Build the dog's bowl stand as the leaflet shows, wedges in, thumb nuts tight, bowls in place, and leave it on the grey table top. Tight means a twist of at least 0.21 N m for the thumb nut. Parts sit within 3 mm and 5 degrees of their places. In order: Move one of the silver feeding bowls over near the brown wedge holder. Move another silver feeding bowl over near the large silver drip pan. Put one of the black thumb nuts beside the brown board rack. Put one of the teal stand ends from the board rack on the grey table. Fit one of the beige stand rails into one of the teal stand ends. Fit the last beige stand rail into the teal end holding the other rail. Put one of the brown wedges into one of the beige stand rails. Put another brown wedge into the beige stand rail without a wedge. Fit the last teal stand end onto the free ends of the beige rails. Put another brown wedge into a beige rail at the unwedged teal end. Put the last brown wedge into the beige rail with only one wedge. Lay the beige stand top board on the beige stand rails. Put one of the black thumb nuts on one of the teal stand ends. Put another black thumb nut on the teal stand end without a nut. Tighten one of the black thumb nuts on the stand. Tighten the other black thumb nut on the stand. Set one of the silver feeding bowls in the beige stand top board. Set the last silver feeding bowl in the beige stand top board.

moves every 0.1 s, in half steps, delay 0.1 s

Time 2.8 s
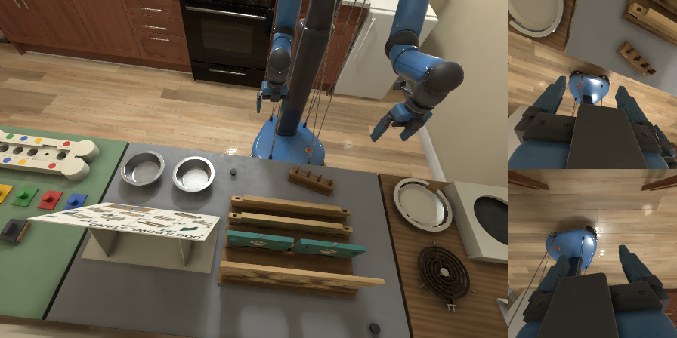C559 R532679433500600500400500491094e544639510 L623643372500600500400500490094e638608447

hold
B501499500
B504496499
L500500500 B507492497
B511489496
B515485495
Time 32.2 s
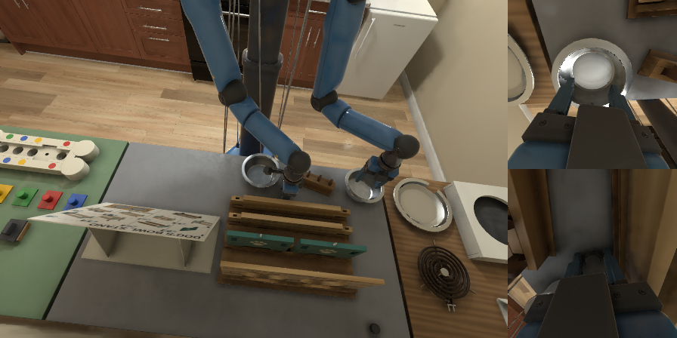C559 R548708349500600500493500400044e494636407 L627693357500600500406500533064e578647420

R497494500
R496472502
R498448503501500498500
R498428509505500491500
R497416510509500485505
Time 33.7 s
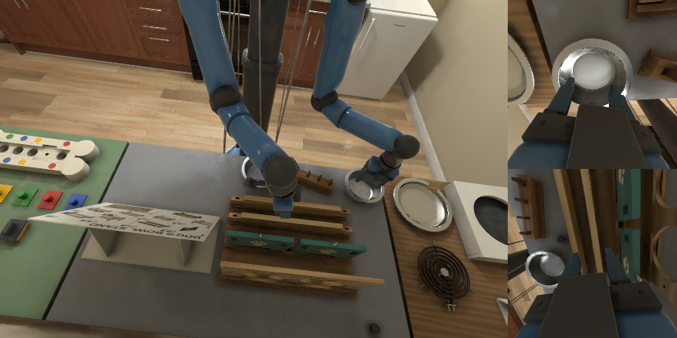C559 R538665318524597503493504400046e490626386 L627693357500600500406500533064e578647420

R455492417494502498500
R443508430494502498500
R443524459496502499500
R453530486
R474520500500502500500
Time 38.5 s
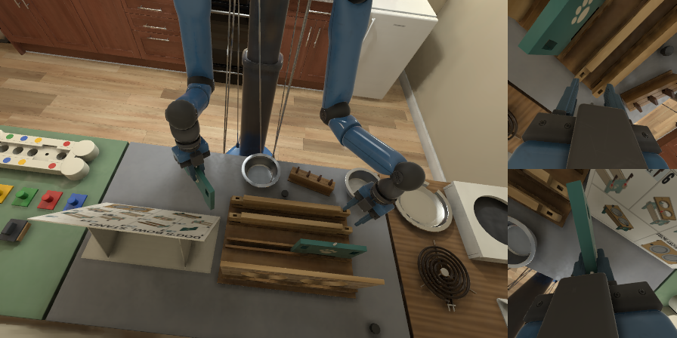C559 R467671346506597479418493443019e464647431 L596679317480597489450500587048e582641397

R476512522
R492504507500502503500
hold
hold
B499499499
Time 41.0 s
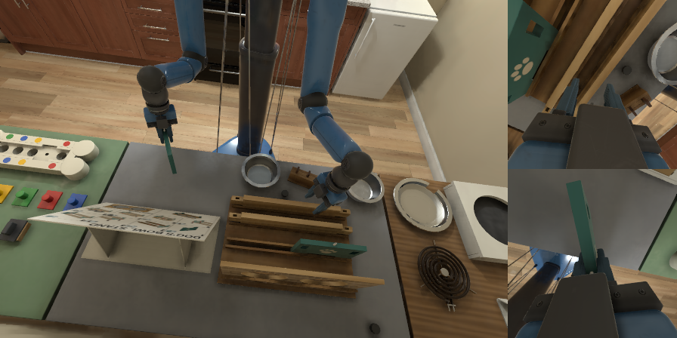C559 R433674382499598480406492468019e452648465 L564679326478597493468499595048e563641407

R400496476496530495500 L454502462498534503500
R399498470495532496500 L454508462499534502500
R403504468495532496500 L456516466499534502500
R405510472495532496500 L464526477499528502500
R410518476495530496500 L473532489499520502500
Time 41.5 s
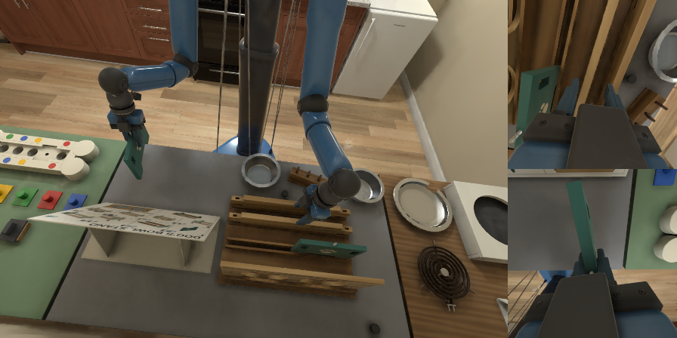C559 R410674376498597477400496492019e445646454 L552681318475597499496500600048e561635396

R428524482497524498500 L484520498500510500500
R450524489497516498500
R475514496498508499500 L502498501
L503500502499500502500
L503500500
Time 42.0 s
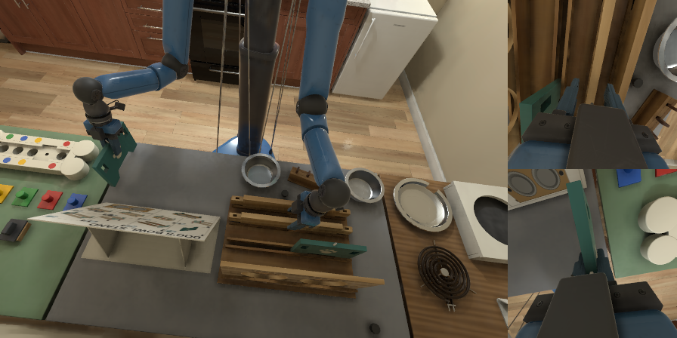C559 R390681371497597475401501515019e437644448 L547686315475597503508500600048e559634394

hold
R500498500
hold
L499498502
hold
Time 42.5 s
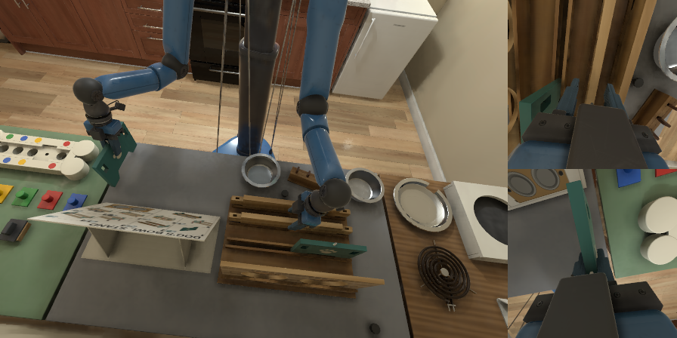C559 R390681370496597475401500515019e437644448 L547686315474597502508500600048e560634394

L500498503
hold
hold
hold
R498514503
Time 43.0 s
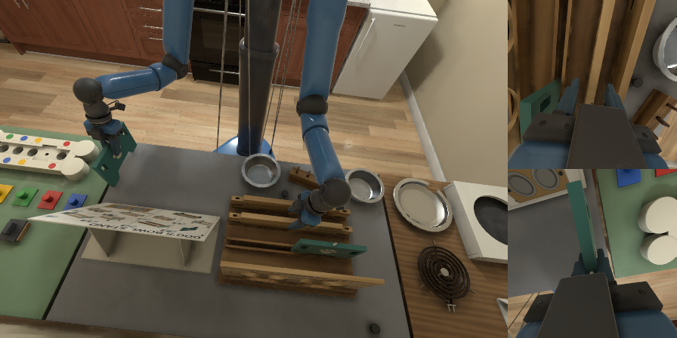C559 R390681370496597475401500515019e437644448 L547686315474597502508500600048e559634394

R496530505
R499530504
R500520503
R500510503
hold
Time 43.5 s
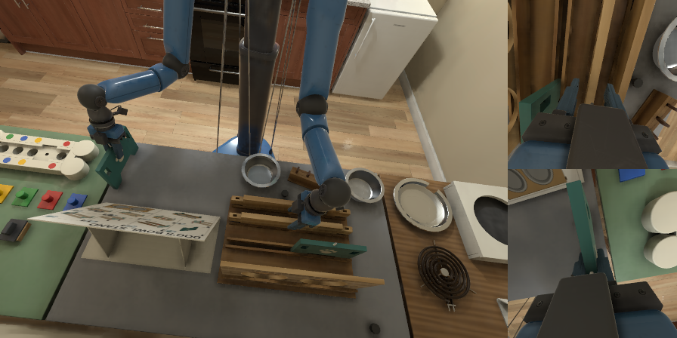C559 R389687371496597475401500515019e438644449 L547686315474597502508500600048e559634394

hold
hold
hold
R500500500 L499520502
L497540500501502498500
L499554502
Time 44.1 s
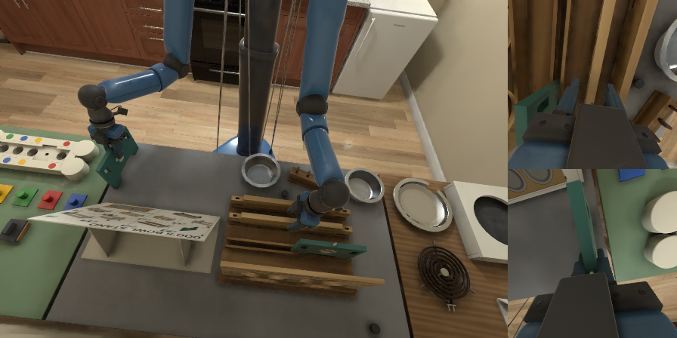C559 R389687371496597475401500515019e438644449 L547689316474597502509500600048e559634394

L502558501
L502550501
L501536498
L500520500
hold
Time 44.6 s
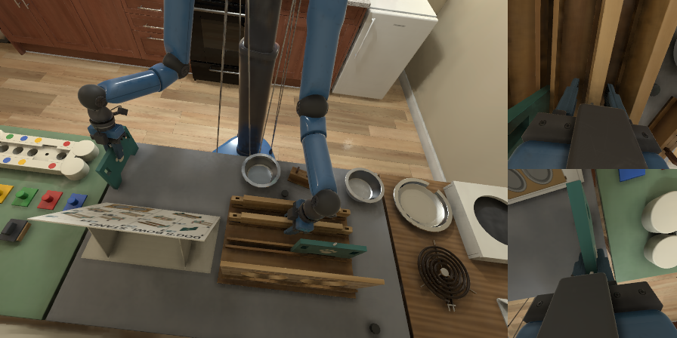C559 R389687371496597475401500515019e438644449 L547702316474597503509499600048e559634393

hold
L500498500500500500460
L500500500500500500460
L500500500500500500460
hold
L502498501500500500460
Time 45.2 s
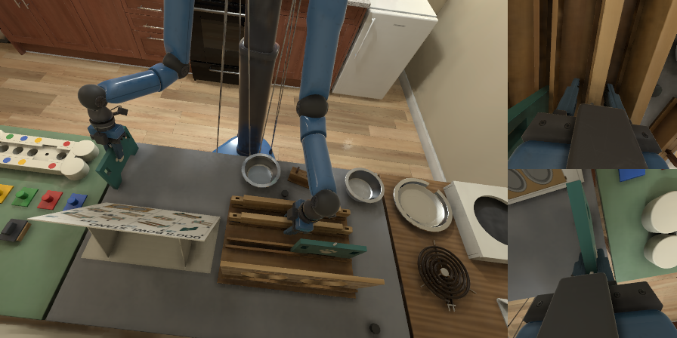C559 R389687371496597475401500515019e438644449 L547702316475597503509499600040e559634393

hold
hold
hold
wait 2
L498470499
L493442499497500500500
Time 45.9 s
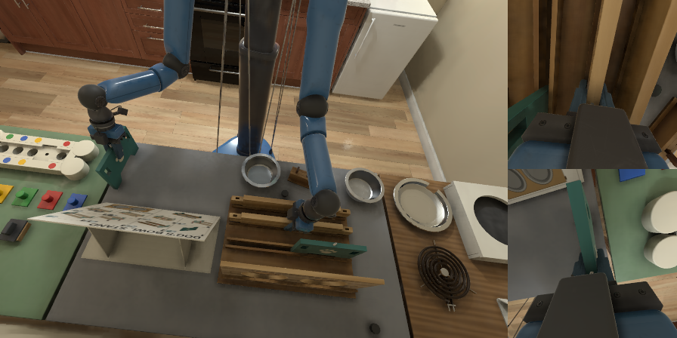C559 R389687371496597475401500515019e438644449 L547701316475597503509499600022e559634393

L469432504
L439436514497502498500
L417442519498502496500
L404452519498502496500
L399466523500502497500
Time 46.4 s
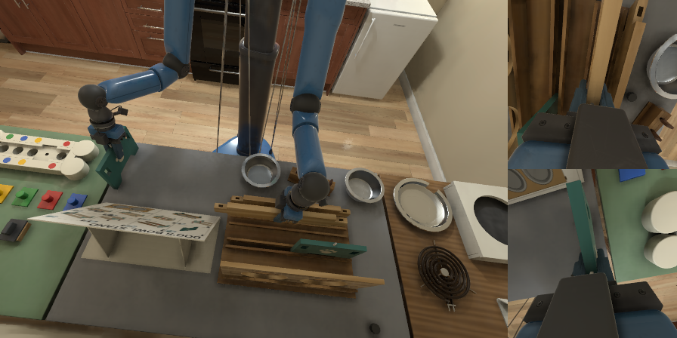C559 R389687371496597475401500515019e438644449 L536686318476597501510502600022e555636397

L395474528501504496500
L394478526501504496500
L395480525
L395486525501502498500
L394490526501504496500
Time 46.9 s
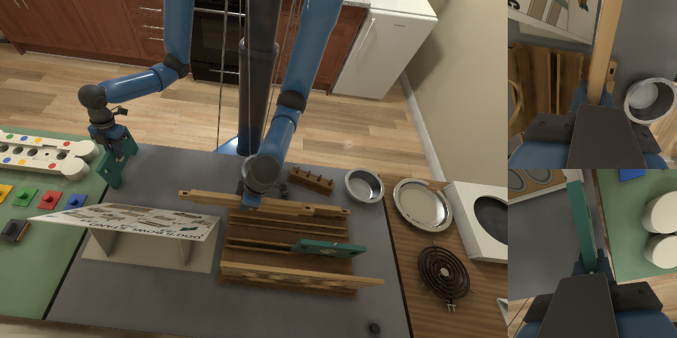C559 R389687371496597475401500515019e438644449 L504679325481598501512501599022e543636399

L394494529
L397498532500502497500
L394500532500502500500
L393502534
L397508535500502503500
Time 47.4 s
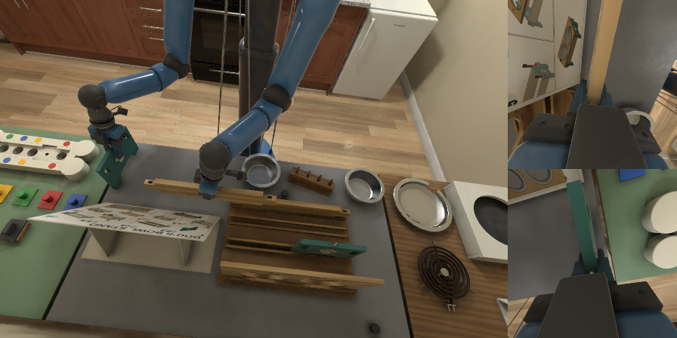C559 R389687371496597475401500515019e438644449 L474679334484599502514500599022e529632398

L403516537501502506500
L410530534503500510500
L418538528503498512500
L436530521501500511500
L452514513501500508500
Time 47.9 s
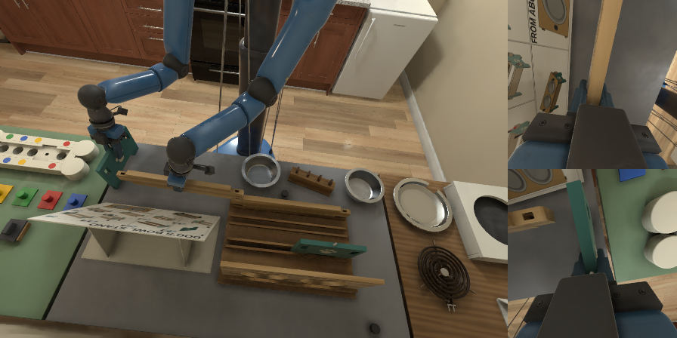C559 R389687371497597475401500515019e438644449 L449687343477597504514499599022e518627399

L474504508
L494498501499500502500
L503498500
hold
hold
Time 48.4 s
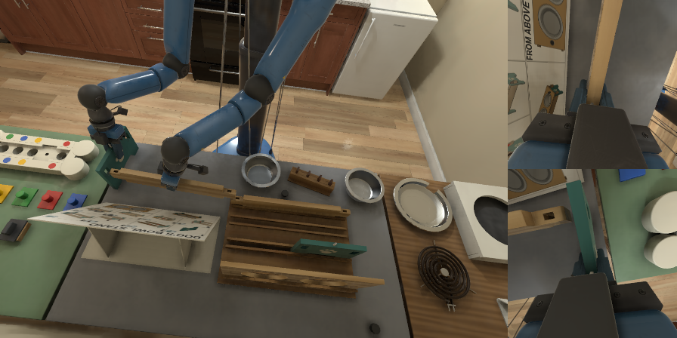C559 R389687371496597475401500515019e438644449 L444688344474597504515500599022e515625399

hold
L489498504
L479498507
L479498507
L484498505
L485498503
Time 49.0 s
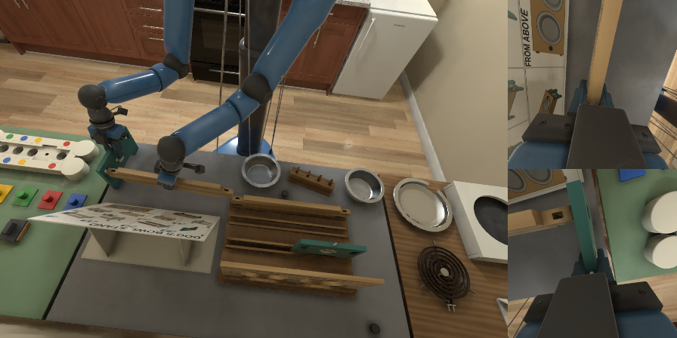C559 R389687371496597475401500515019e438644449 L441688345475597504514500599022e513623398

L488498503
L493498502
hold
L499498502
hold
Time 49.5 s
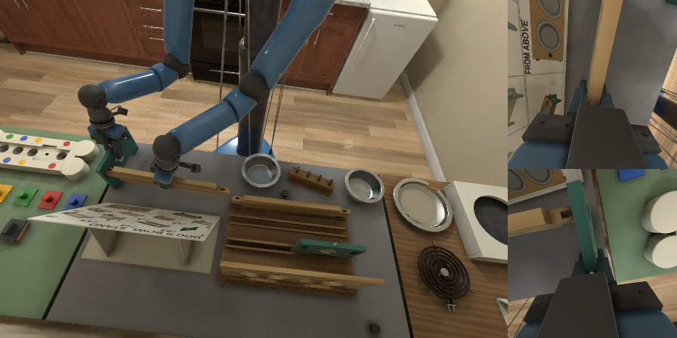C559 R389687371496597475401500515019e438644449 L438688346474597504514500599022e511622398

R502500501500500500500 L497498500
L480496503
L464494507
R500500500 L461494508
L468496506
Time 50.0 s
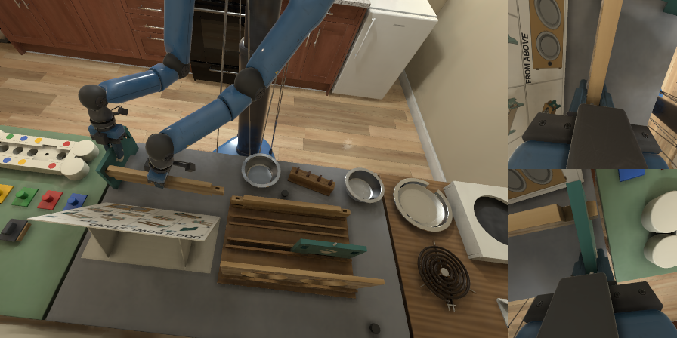C559 R389687371496597475401500515019e438644449 L433688347475597504514500599022e507618397

L482496504
hold
hold
L500498500502500501524
hold
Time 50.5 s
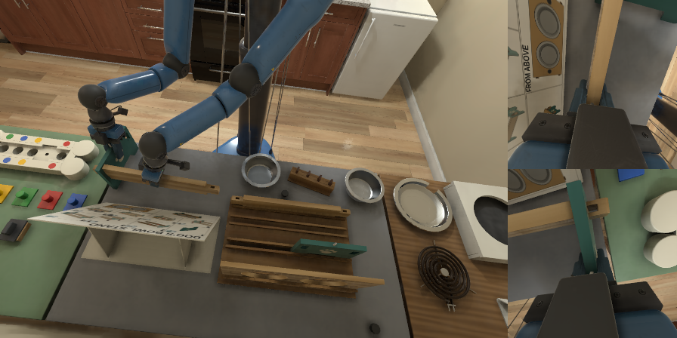C559 R389687371496597475401500515019e438644449 L430688347475597504514500599022e504614396

hold
hold
hold
L502502501
L500498500
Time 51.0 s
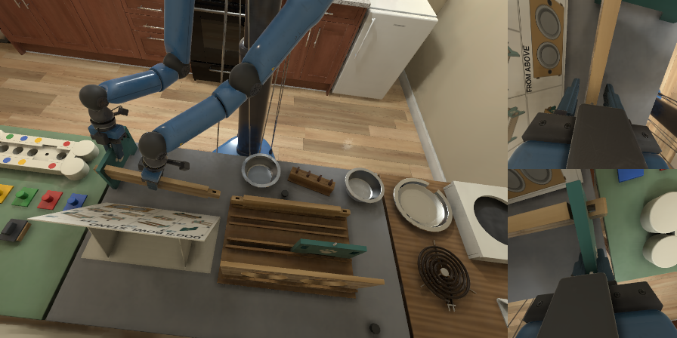C559 R389687371495597475401498515020e439644449 L429688347474597504514499599046e504614396

L499474502
L499448502
L506440499
L519442495
L549448490
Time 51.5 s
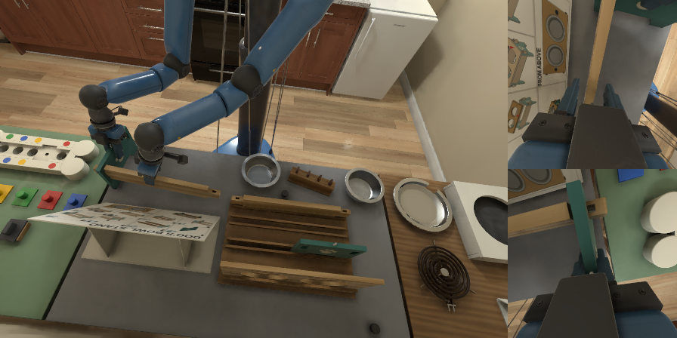C559 R389687371495597475401499515020e439644449 L430677347474597504514500599046e505616397

L574458486501500498505
L593474484
L603490481503500500500
L606502484
L607508486501500498505
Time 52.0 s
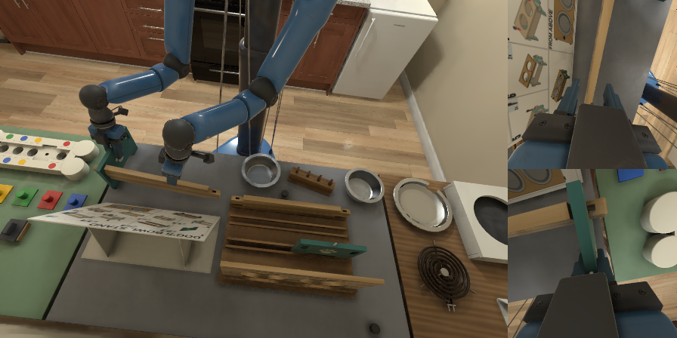C559 R389687371495597475401498515020e439644449 L453669342474597505514499599051e518626398

L605512488501500498497
L603514488
L604516487
L604514487500498500500
L601514487
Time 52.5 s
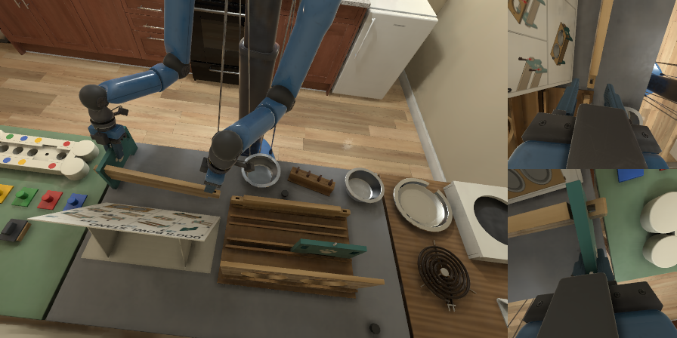C559 R389687371495597475401498515020e439644449 L482672339474597505514498599048e534635402

L600516489
L600518489501498498500
L603520488
L603520488498498499500
L601518490498498499500
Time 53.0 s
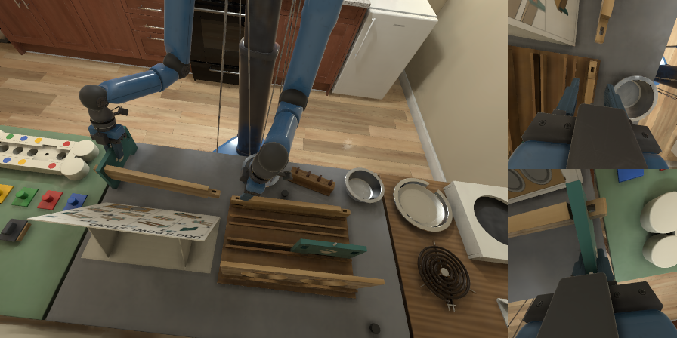C559 R389687371495597475401498515020e439644450 L510677335474596505512498599048e546640406

L600518491
L600518491498498499500
L599520496
L595520498498498499500
L578518500
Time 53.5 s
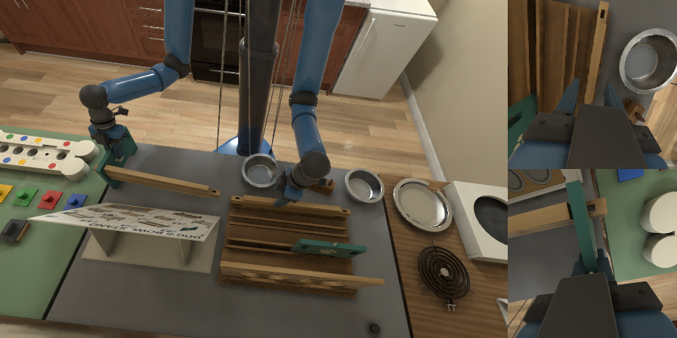C559 R389687371495597475401498515020e439644450 L538682333474597503510499599048e556642409

L558516500498498499500
L531510499
hold
hold
hold
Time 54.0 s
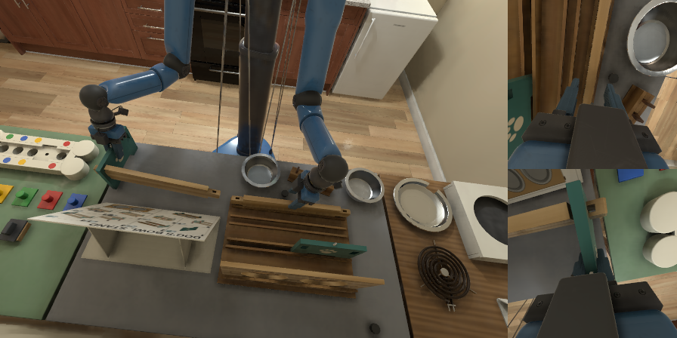C559 R389687371495597475401498515020e439644450 L549685333474597502509500600048e559642410

L498520499
L497542498
L496556499
L500558500
L502552501
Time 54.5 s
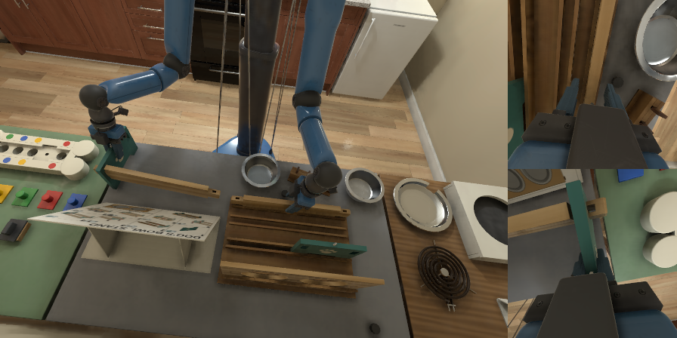C559 R389687371495597475401498515020e439644450 L548693333474597502509500600048e559642411

L501542498
L501524498
L500506500
hold
L499498502500500500460
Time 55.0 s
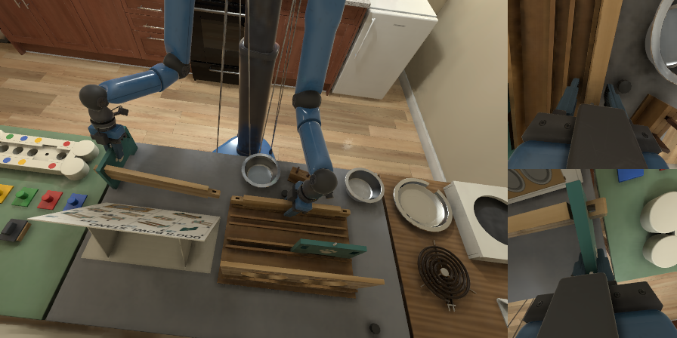C559 R389687371495597475401498515020e439644450 L548703332474597502509500600048e559642411

L500500500500500500460
L500500500500500500460
hold
L500498500500500500460
L500498500500500500469
hold
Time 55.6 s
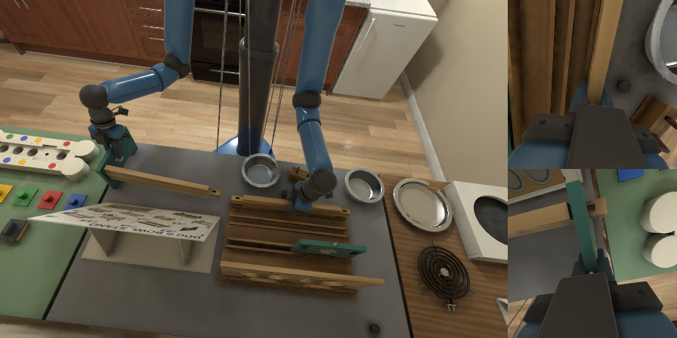C559 R389687371495597475401498515020e439644450 L548702332474597502509500600022e559642411

hold
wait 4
L500472500
L498444503
L483432519500504500500
L465434539503508500500
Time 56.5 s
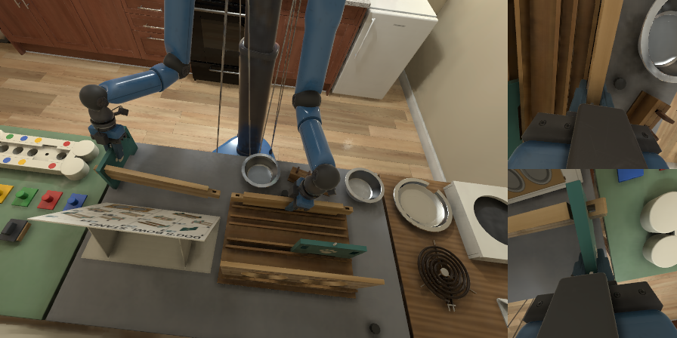C559 R389687371494597475401498515020e439644450 L548695333475597502509500600022e559643411

L445444548501510498500
L428454551500510500500
L416468549
L411478547500502500500
L408486550501502498500
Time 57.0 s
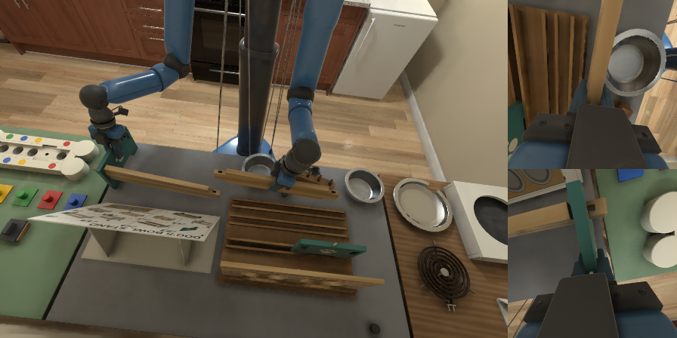C559 R389687371495597475401498515020e439644449 L532683345476597504516500599022e555645420

L408490550
L406492549503502500500
L405494545
L407498545500500500500
L411498543
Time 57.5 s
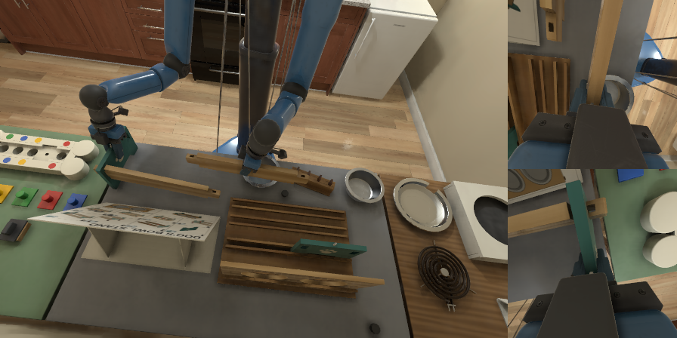C559 R389687371495597475401498515020e439644450 L504680359478597505517499599022e550646425

L410500544500500500500
L407502545500500500500
L407506545
L407508542
L407512542499498502500
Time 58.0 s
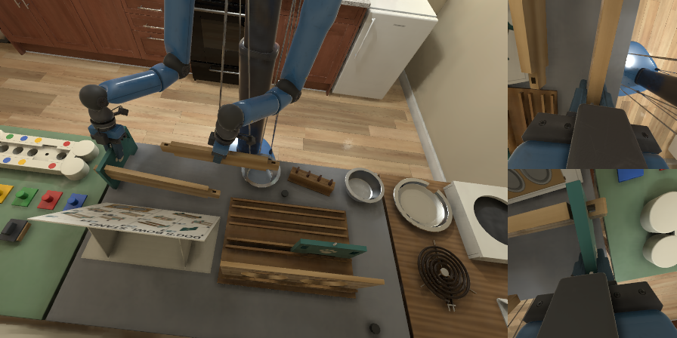C559 R389687371495597475401498515020e439644450 L479682371479598504517499599022e544646426

L407518542500498503500
L411524540501498506500
L419524533501498506500
L433518524501500506500
L448510515
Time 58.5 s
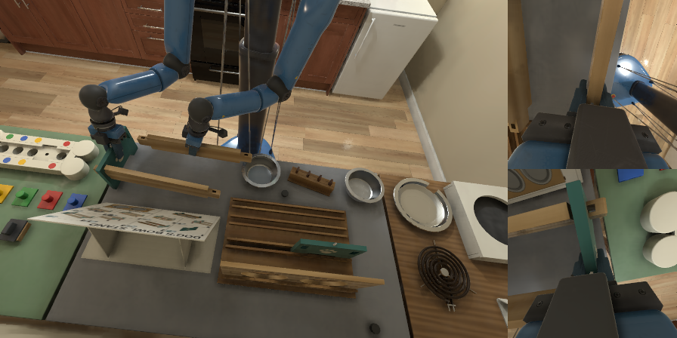C559 R389687371495597475401499515020e439644450 L456688382476597504515500599022e535644425

L469504507
hold
hold
hold
hold
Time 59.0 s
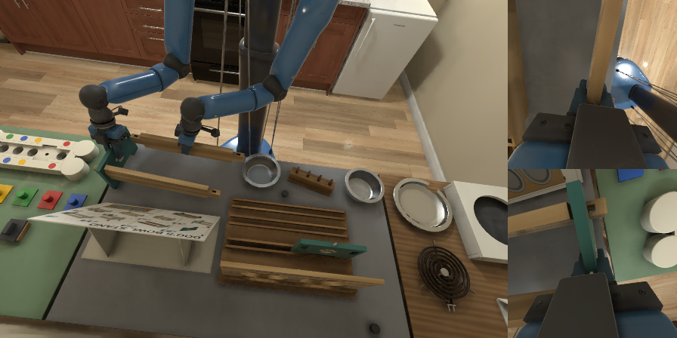C559 R389687371495597475401498515020e439644450 L450689383475597504515500599022e531642424

L490496500
L479496501
L476498502
L479498501
L482498501
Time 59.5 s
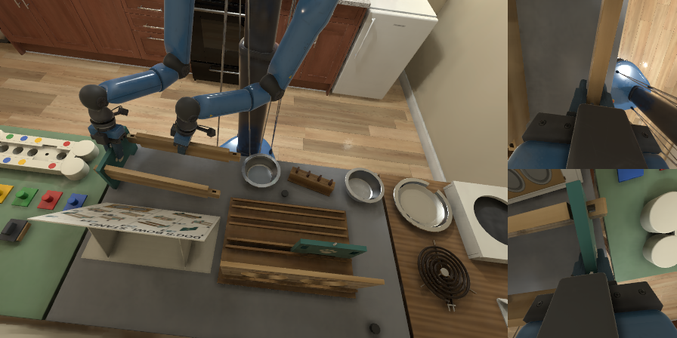C559 R389687371495597475401498515020e439644450 L446689383475597504515500599022e528641423

L484498501
hold
hold
L500498500
L500498500500498500500
L497498500
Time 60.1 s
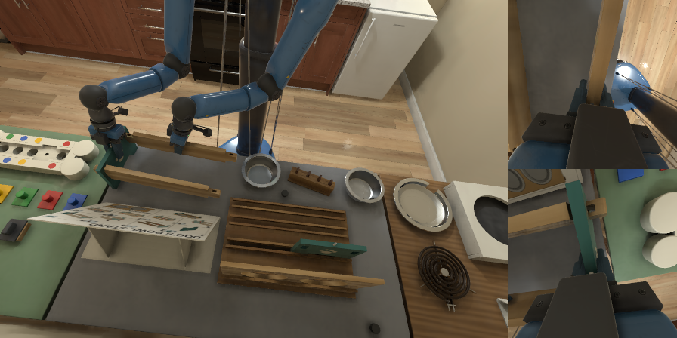C559 R389687371495597475401498515020e439644449 L443689383474597504516500599022e526640423

L480496503
L462496506
L459496507
L465498506
L479498504
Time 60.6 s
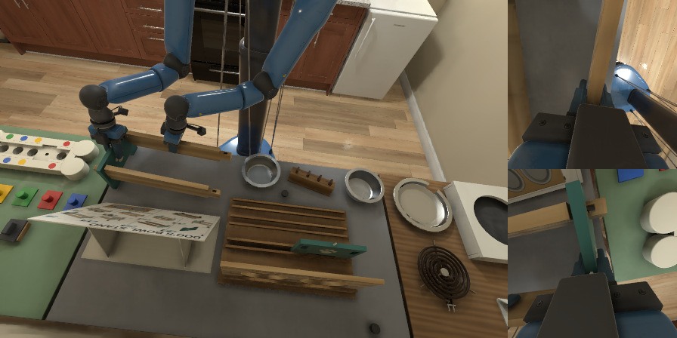C559 R389687371495597475401498515020e439644449 L437689384474597504515500599022e521638421

L494498501
hold
hold
L497496500500498500524
hold
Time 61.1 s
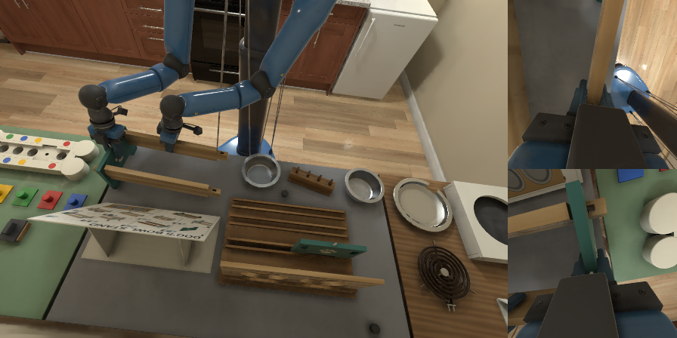C559 R389687371495597475401498514020e438644449 L435689385474597504515500599022e520637421

hold
hold
hold
hold
L500490500
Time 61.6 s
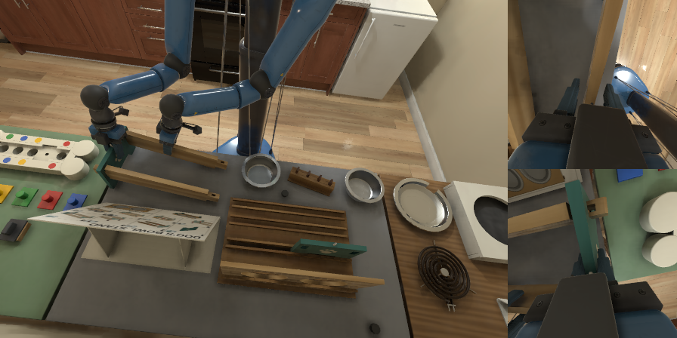C559 R389687371493597476401497515021e439644450 L434689385474597504515500599046e519637421

R504498498498500496500 L500468500
R507500498498500499500 L500454500
R507500498499500502500 L502454501
R510500497501500506500 L503466500
R514500498501500508500 L503484500
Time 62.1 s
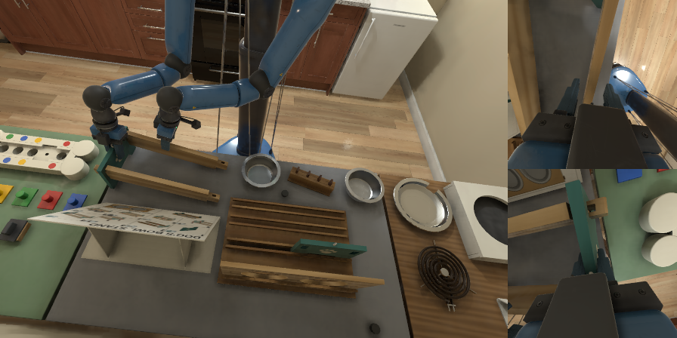C559 R390687371491597476401494515021e440645450 L434680385474597504514500599046e519636420

R513500500501500508500
R511500499501500508500
R508500499501500506500
R507502498499498504500
hold
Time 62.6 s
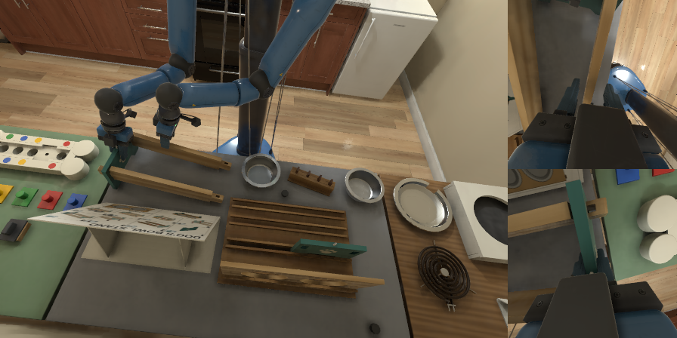C559 R392687371482596477402485515019e443645452 L435678385474597504514500599046e518636420

R501502498500500500500
hold
hold
R501502498500500500527
hold
hold
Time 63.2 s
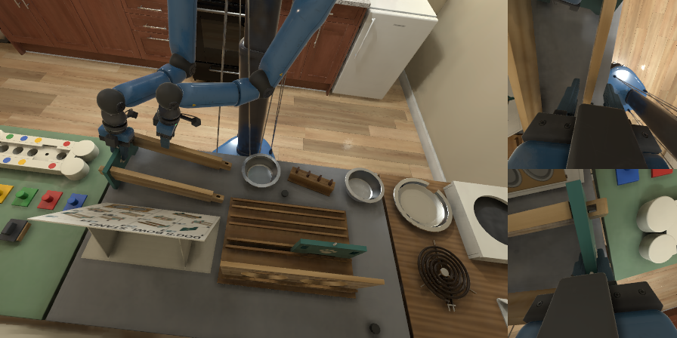C559 R393687370480595477403483515019e443646452 L435678385474597504514500599046e518636420

hold
hold
hold
R502488501 L506498499500494500482
R506470499 L515496497504484501500
